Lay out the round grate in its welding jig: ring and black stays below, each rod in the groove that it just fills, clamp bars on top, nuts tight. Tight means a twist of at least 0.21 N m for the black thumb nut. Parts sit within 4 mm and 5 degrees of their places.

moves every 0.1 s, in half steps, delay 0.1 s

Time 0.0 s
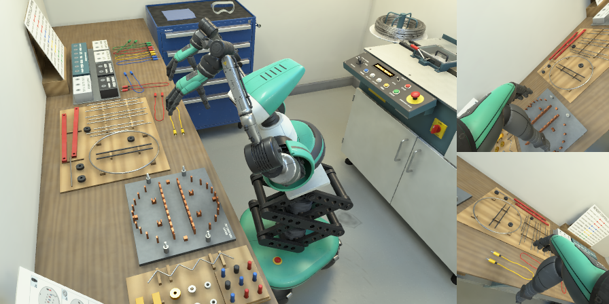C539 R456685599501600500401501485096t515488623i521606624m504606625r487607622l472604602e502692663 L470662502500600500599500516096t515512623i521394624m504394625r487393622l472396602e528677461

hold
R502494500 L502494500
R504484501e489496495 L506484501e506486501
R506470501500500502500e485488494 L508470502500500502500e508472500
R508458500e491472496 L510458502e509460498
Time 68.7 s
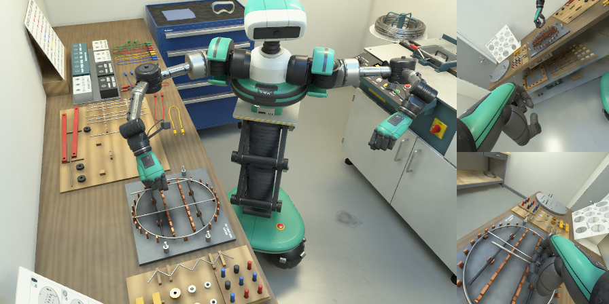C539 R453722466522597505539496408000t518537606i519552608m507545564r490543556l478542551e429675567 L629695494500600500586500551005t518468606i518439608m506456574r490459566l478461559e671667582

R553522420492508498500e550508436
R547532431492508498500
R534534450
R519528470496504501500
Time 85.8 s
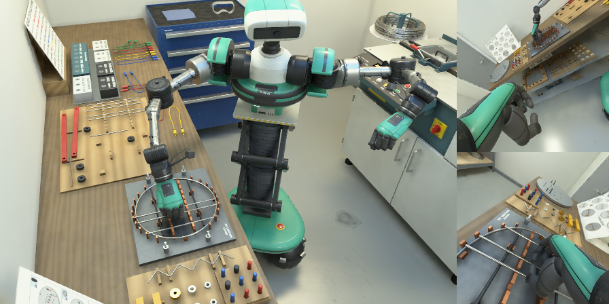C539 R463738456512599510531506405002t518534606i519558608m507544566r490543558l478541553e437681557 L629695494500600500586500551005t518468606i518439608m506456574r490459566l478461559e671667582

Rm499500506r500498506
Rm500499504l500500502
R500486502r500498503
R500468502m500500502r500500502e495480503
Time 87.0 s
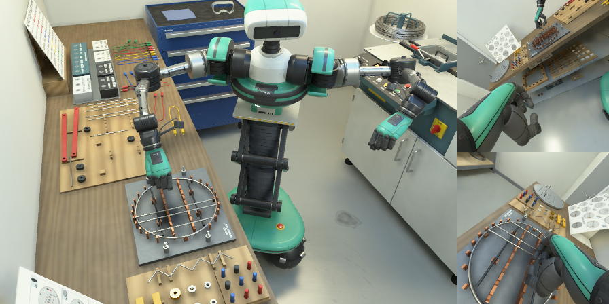C539 R450722479510599507531504405003t518533606i518561608m506543574r490540566l479540559e420674584 L629695494500600500586500551005t518468606i518439608m506456574r490459566l478461559e671666582

R443502598500498502500
R443502598500498502500
R443500598
R443500598500498502500
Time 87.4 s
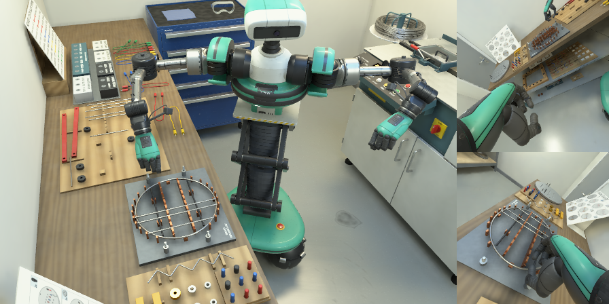C539 R438722500508600506532503405003t518533606i518561608m506543574r490540566l478539560e416673606 L629695494500600500586500551005t518468606i518439608m506456574r490459566l478461559e671666582

R443502598
R443502598500498502500
R443500598e516492590
R443500598500498502500e523498587
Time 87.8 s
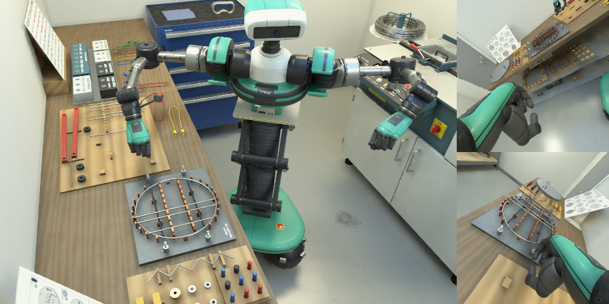C539 R425722521506600505533502406003t518533606i518561608m506543574r490540566l478539560e418670626 L629695494500600500586500551005t518468606i518439608m506456574r490459566l478461559e671667582

R443502596
R443502596500498502500
R443502598
R443500598500498502500
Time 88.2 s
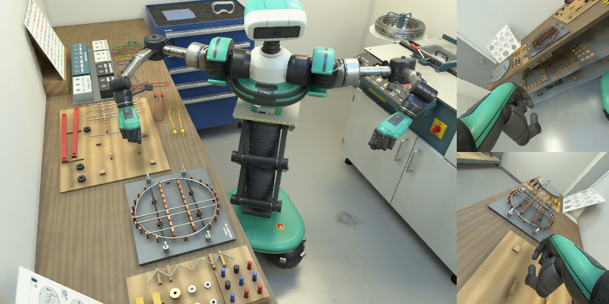C539 R413722541505600503534502406003t518533606i518561608m506543574r490540566l478539560e425669643 L629695494500600500586500551005t518468606i518439608m506456574r490459566l478461559e671667582

R443500596
R443500596500500502500
R443500596500500502500
R443502598500498502500e530512538
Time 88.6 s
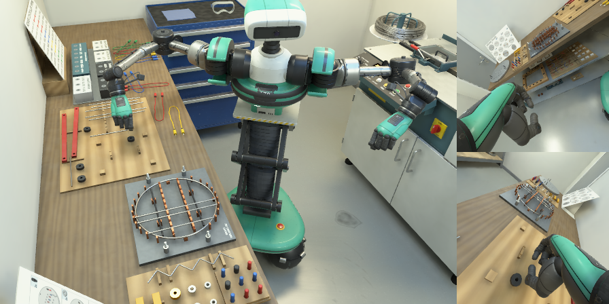C539 R402722559503600502534501406003t518533606i518561608m506543574r490540566l478539560e431669652 L629695494500600500586500551005t518468606i518439608m506456574r490459566l478461559e671667582

R443502596500498502500
R443504596499498504500
R446512592
R450522583500500502500
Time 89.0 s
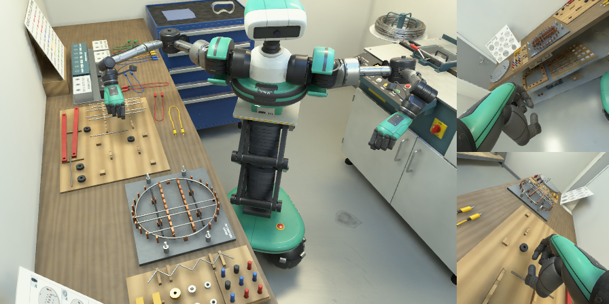C539 R390722580501600501535500406003t518533606i518561608m506543574r490540566l478539560e437671659 L629695494500600500586500551005t518468606i518439608m506456574r490459566l478461559e671666582

R460526565
R473524545
R483518527500498502500
R490512516
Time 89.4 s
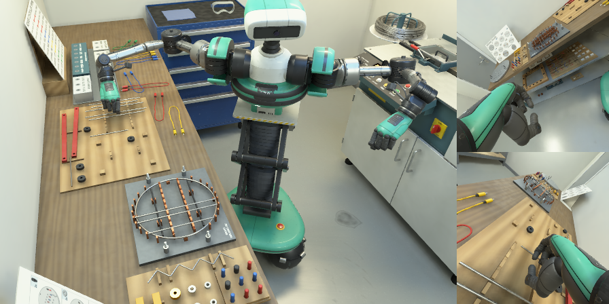C539 R381727594501600500535500406003t518533606i518561608m506543574r490540566l478539560e438673661 L629695494500600500586500551005t518468606i518439608m506456574r490459566l478461559e671666582

R494506509
R497504505
hold
hold
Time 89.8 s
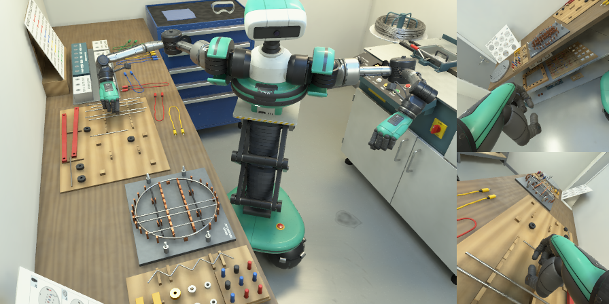C539 R380729597500600499536500407003t518533606i518561608m506543574r490540566l478539560e438673661 L629695494500600500586500551005t518468606i518439608m506456574r490459566l478461559e671666582

hold
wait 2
R497506512509502496500
R494514525519504490500
R492522535528506486500
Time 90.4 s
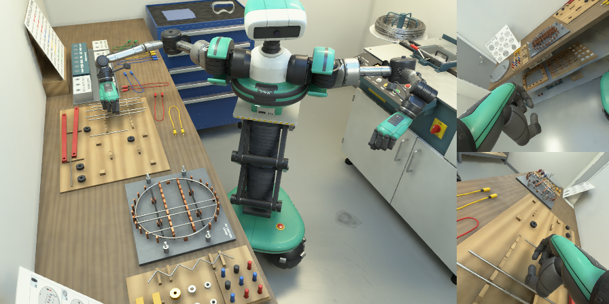C539 R379730599502600504535503406003t518533606i518561608m506543574r490540566l478539560e438673660 L629695494500600500586500551005t518468606i518439608m506456574r490459566l478461559e671666582

R491530539530506484500
R493536529527504488500
R496536516521502490500
R499528506512502494500
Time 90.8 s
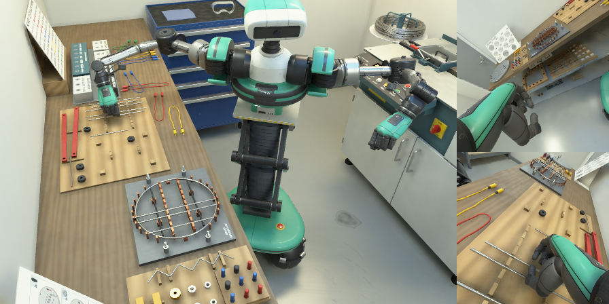C539 R378736606512596523533518407003t518533606i518561608m506543574r490540566l478539560e433670655 L629695494500600500586500551005t518468606i518439608m506456574r490459566l478461559e671666582

R500518502
R500512500
R500506500
R500504500
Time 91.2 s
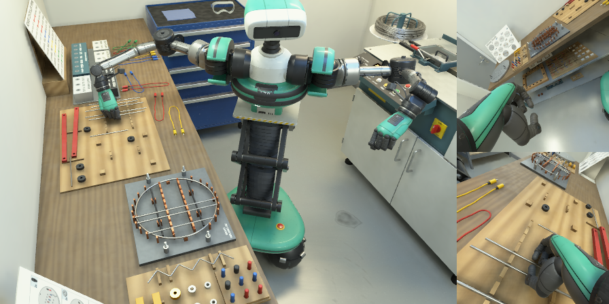C539 R378740607514595526533521408003t518533606i518561608m506543574r490540566l478539560e431670653 L629695494500600500586500551005t518468606i518439608m506456574r490459566l478461559e671666582

hold
hold
Rt500502500i501497499
Rt500505500i501494499
Rt500504500
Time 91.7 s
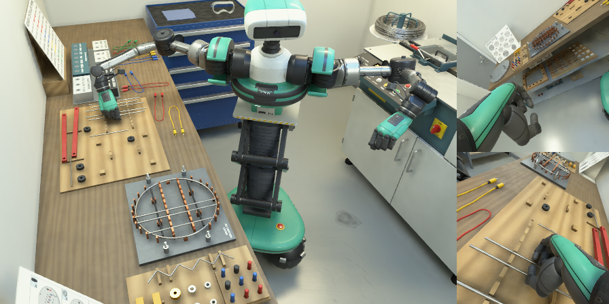C539 R378741607514596526533521408002t518534606i518559608m506543574r490540566l478539560e431670653 L629695494500600500586500551005t518468606i518439608m506456574r490459566l478461559e671666582

Ri500495500
Rt500501500i500496500
R500498500t500501500i500501500
Rt500502500i500501500
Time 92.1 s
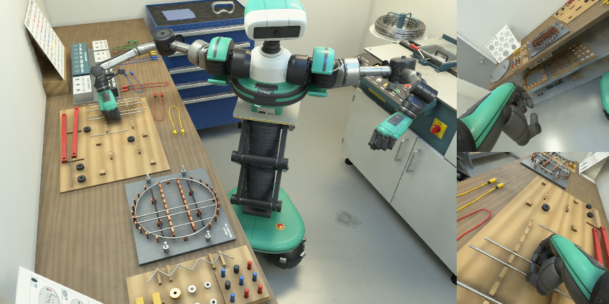C539 R378741607514596526533521408000t518538606i519554608m506543574r490540566l478539560e431670653 L629695494500600500586500551005t518468606i518439608m506456574r490459566l478461559e671666582

Rt500500499i500498499
Rt500502498i500495498m500500498r500500498l501501498
Ri501495498m500500497r500500497
Rm500500497l501500497
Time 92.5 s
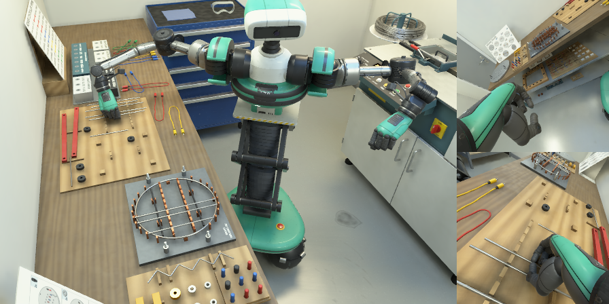C539 R378740607514596526533521408000t518539605i519554608m506543573r490540565l479539559e431670653 L629695494500600500586500551005t518468606i518439608m506456574r490459566l478461559e671666582

Rm500500497r500500497l500500497
Rt500503499m500500497r500500497
Ri500496498m500500497l501500498
Rm500500497r500500497l501501498
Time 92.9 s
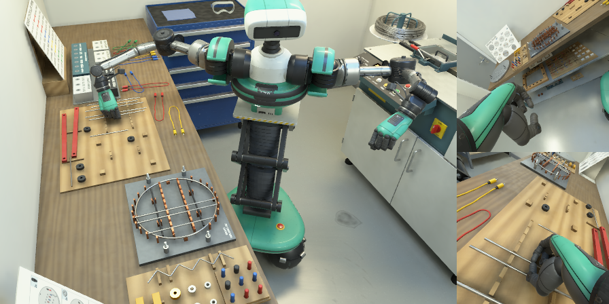C539 R378740607514596526533521408000t518539605i519553608m506543569r490540561l479539555e431670653 L629695494500600500586500551005t518468606i518439608m506456574r490459566l478461559e671666582

R500498500m500500497l501501498
R500484500m500500497r500501497l500501498
R500464500t501503499m500500497l500501498
R506432493
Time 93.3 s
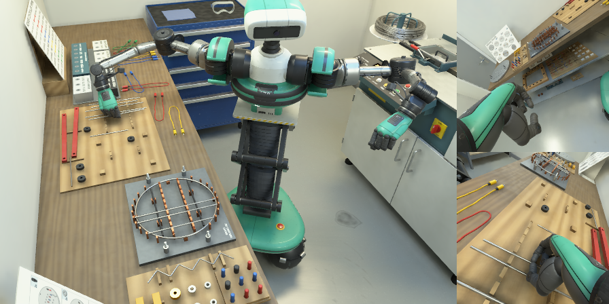C539 R378737607514596526533521408000t517538606i519553608m506543565r490541558l479541553e432670653 L629695494500600500586500551005t518468606i518439608m506456574r490459566l478461559e671666582

R513412480498500500500
R528426451496500499500m500501499r500501499l500501499
R542456424
R552480407497500497500
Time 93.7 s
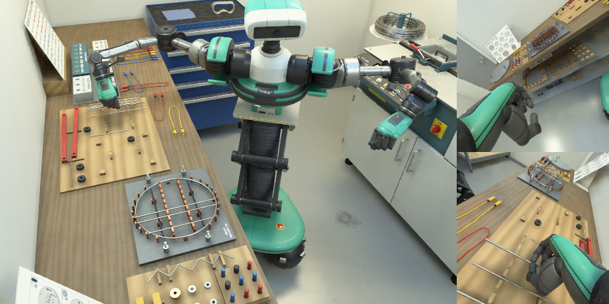C539 R382723599514596525533519407000t518538606i519553608m506544564r490541557l479542552e433667655 L629695494500600500586500551005t518468606i518439608m506456574r490459566l478461559e671666582

R554494402m500501500r499501499
R556498400497500497500
R556498400494500499500
R556498400494500499500e478510470
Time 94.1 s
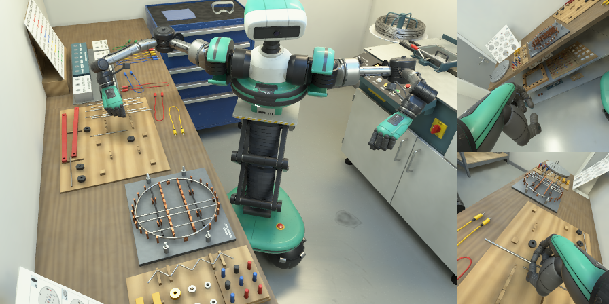C539 R396722576515596522533516407000t518538606i519553608m506545564r490542556l478542551e430667650 L629695494500600500586500551005t518468606i518439608m506456574r490459566l478461559e671666582

R556498402494500499500e477510466
R556498402e476506462
R556500402496502499500e474504453
R554498400494502499500e474506451
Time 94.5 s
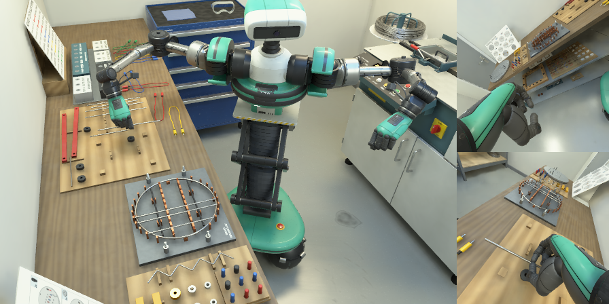C539 R406722557516597520533514407000t518538606i519553608m506545564r490542556l478542551e426668644 L629695494500600500586500551005t518468606i518439608m506456574r490459566l478461559e671666582

R556500402
R556498402496500499500
R556500402496500499500
R554498402494500499500
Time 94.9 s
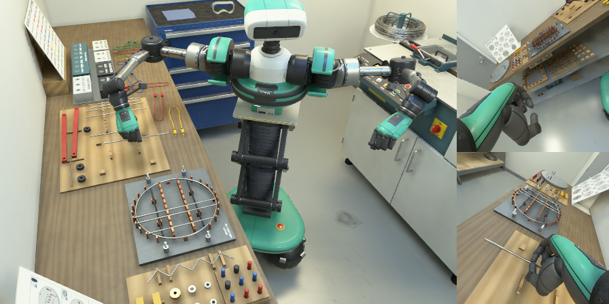C539 R420722533517597518533511406000t518538606i519553608m506545564r490542556l478542551e419670628 L629695494500600500586500551005t518468606i518439608m506456574r490459566l478461559e671666582

R556500402494500499500
R556500402494500499500
R554498402
R554498402496500499500
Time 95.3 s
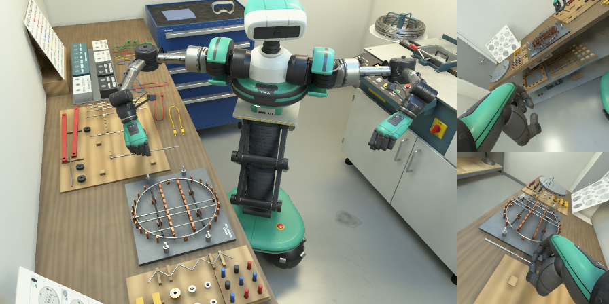C539 R430722514518597515533508406000t518538606i519553608m506545564r490542556l478542551e416672615 L629695494500600500586500551005t518468606i518439608m506456574r490459566l478461559e671666582

R556500402494500499500
R556500402e511504410
R554498402496502499500
R554498402494502499500
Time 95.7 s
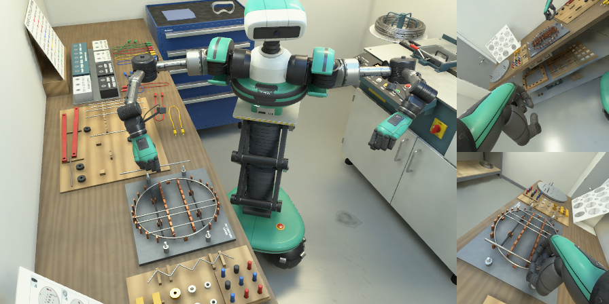C539 R442722493519597513534506406000t518538606i519553608m506545564r490542556l478542551e417674595 L629695494500600500586500551005t518468606i518439608m506456574r490459566l478461559e671667582

R554500402
R554502402496500501500
R554504402494500501500
R550518407
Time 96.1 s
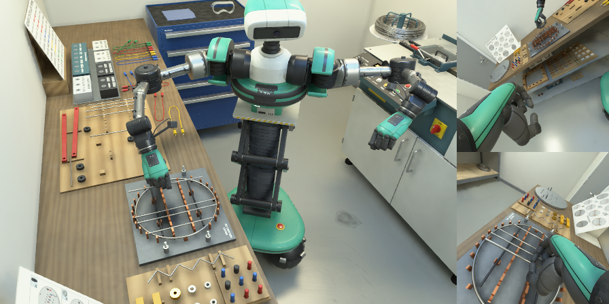C539 R454722472520597511533503406000t518538606i519553608m506545564r490542556l478542551e424675574 L629695494500600500586500551005t518468606i518439608m506456574r490459566l478461559e671667582

R544532416496500499500e558512425
R533536438e548510445
R520532459496502501500
R509524478
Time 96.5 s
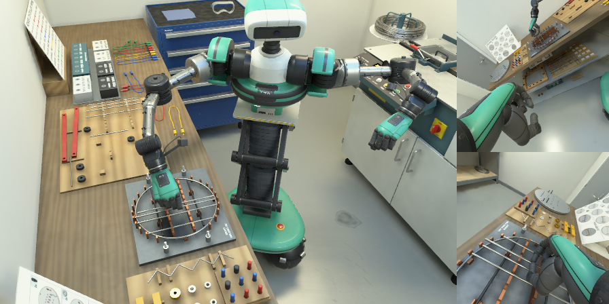C539 R464728456521597509534501406000t518538606i519553608m506545564r490542556l478542551e436677558 L629695494500600500586500551005t518468606i518439608m506456574r490459566l478461559e671666582

R505512487
R502508490
R501504494
R500502498
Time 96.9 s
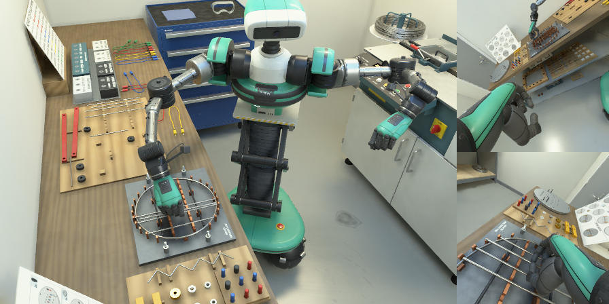C539 R465731453520598507533500406000t518538606i519553608m506545564r490542556l478542551e439679555 L629695494500600500586500551005t518468606i518439608m506456574r490459566l478461559e671667582

hold
hold
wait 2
R504506493500498500500
R505516487
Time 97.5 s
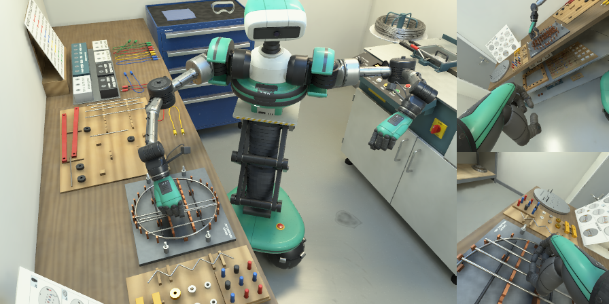C539 R465732452520598507533500406000t518538606i519553608m506545564r490542556l478542551e440679555 L629695494500600500586500551005t518468606i518439608m506456574r490459566l478461559e671667582

R505522489500498500500
R501524496500498500500
R500518500
R500512500
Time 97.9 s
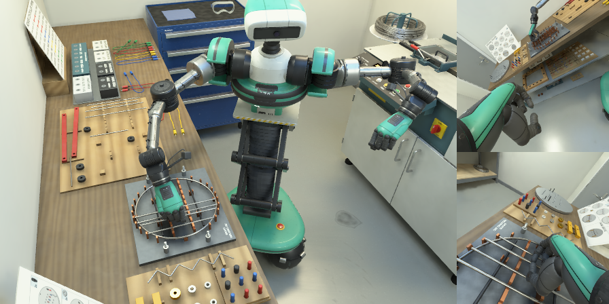C539 R466736450520598508535500406000t518538606i519553608m506545564r490542556l478542551e443682552 L629695494500600500586500551005t518468606i518439608m506456574r490459566l478461559e671667582

R500508500
R500506500t500502499i500497499
Rt500501500i500499500
Rt500499500i500501500
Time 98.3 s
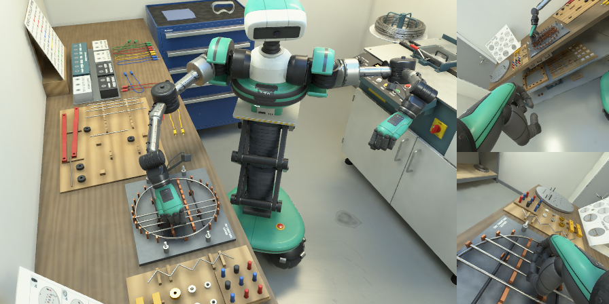C539 R466738450520598507535500406000t518538606i519553608m506545564r490542556l478542551e443683552 L629695494500600500586500551005t518468606i518439608m506456574r490459566l478461559e671667582

Rt500499500i500502500
Rt500498500i500503500
Rt500497500i499504500
Rt500496500i499506500
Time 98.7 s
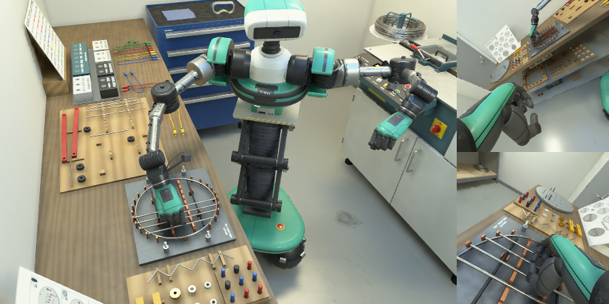C539 R466738450520598507535500406000t518537606i519554607m506545564r490542556l478542551e443683552 L629695494500600500586500551005t518468606i518439608m506456574r490459566l478461559e671667582

Rt500498500i499506501
Ri499505501
Ri499504501
hold
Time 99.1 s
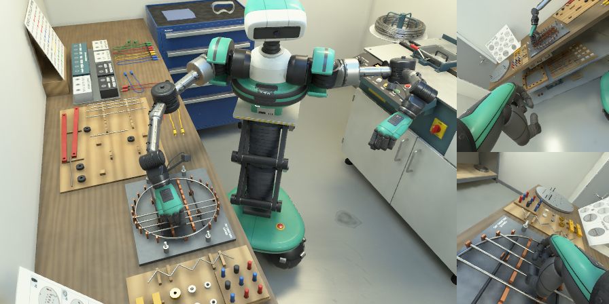C539 R466738450520598507535500406003t518534606i518559607m506545564r490542556l478542551e443683552 L629695494500600500586500551005t518468606i518439608m506456574r490459566l478461559e671667582

hold
R500486500i499501501
R500466502
R493436513500500502500m500499503r500499502l500499502
